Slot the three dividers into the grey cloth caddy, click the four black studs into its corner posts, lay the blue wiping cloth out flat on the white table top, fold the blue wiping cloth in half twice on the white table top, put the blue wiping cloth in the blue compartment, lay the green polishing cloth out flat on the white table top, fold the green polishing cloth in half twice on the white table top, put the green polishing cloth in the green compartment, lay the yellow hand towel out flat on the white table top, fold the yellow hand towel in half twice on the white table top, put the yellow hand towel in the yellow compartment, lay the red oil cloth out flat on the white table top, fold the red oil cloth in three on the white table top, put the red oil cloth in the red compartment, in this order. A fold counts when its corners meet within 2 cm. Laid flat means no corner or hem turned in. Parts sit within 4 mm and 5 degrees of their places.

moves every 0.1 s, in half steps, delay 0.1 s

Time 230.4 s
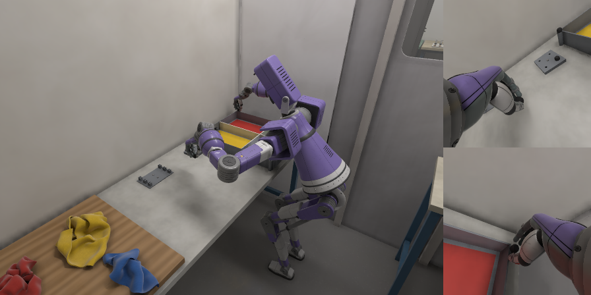C532 R526720748500600500438500579032t515522624i521570625m504568625r487568622e607668692 L458709569501600499580499440011t515467624i520440625m504441626r487446622e503673484

hold
Ri500499500
hold
hold
R498488498e498486498 Le502488500
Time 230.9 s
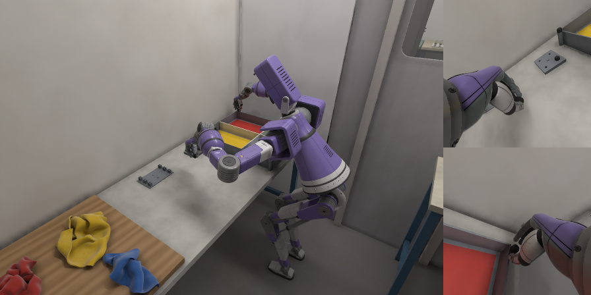C532 R525720748500600500438500578030t515524624i521569625m504570625r487570622e606668692 L458709569501600499580499440011t515467624i520440625m504441626r487446622e503673484

R498478498 Lt502481493i500512495m500506497
R498474500
R500478500
R498482500
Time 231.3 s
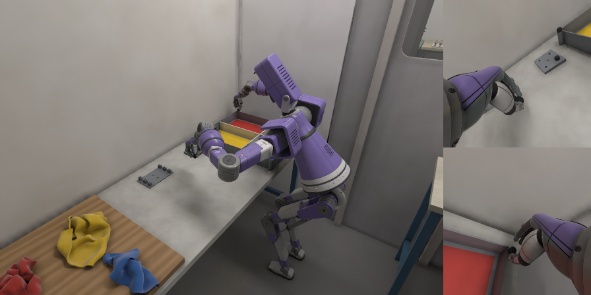C532 R525716748500600500438500578030t515524624i521569625m504570625r487570622e606665692 L458709568501600499580499440011t514467624i521440625m503441625r487446622e503672484

hold
hold
Rt500502500i500498500m500498500r500498500
R502502500t500504500m500499500r500495500
R503502497t501516496i500492498m500496499
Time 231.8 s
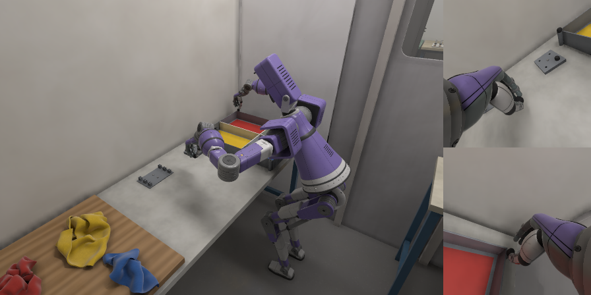C532 R525714748500600500438500578029t515525624i521568625m504569625r487569622e606664692 L458709569501600499580499440011t514466624i522440625m503441625r487446622e503672484

R506502499t500503500i500496500m500496500r500496500
R506502499t500505501i500493501m500491501r500494500
R506502499t500497501i500502500m500501500r500497500
R504502499t501514496i500493498m500497499r500496500
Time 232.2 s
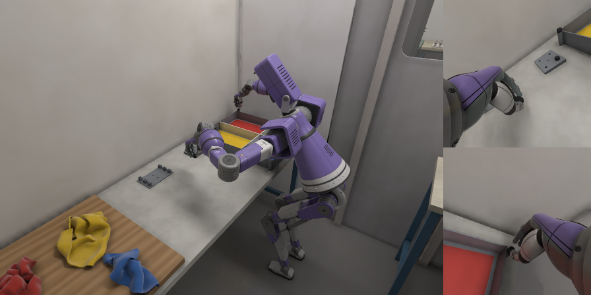C532 R526714747500600500438500578015t515532624i521562626m504562626r487562622e607665692 L458709569501600499580499440011t514466624i522440625m503441625r487446622e503672484

R504502499t500502500i500496500m500496500r500496500
Ri500498501m500496500r500494500
Rt499497502i500499501m500496500r500494500
Rt500501501i500496500m500495500r500494500
